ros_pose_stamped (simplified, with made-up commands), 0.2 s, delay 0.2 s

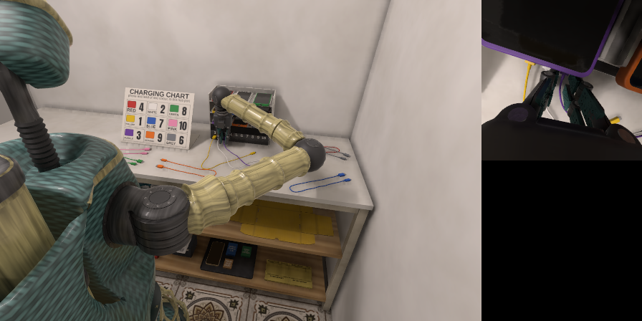R 789 -216 795, 17 0 -98, 0 -100 0, 19. Base. Camera -329 -454 1392, 84 11 -54, 15 -99 3
pose: {position: {x: 0.7889, y: -0.2157, z: 0.7946}, orientation: {x: 0.996, y: 0.002, z: 0.087, w: 0.001}}
gripper: {position: 0.0193}
base: {forward: 0.0000, left: 0.0000, turn_left: 0.000}

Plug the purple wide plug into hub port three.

pose: {position: {x: 0.7872, y: -0.2157, z: 0.8011}, orientation: {x: 0.996, y: 0.002, z: 0.087, w: 0.001}}
gripper: {position: 0.0201}
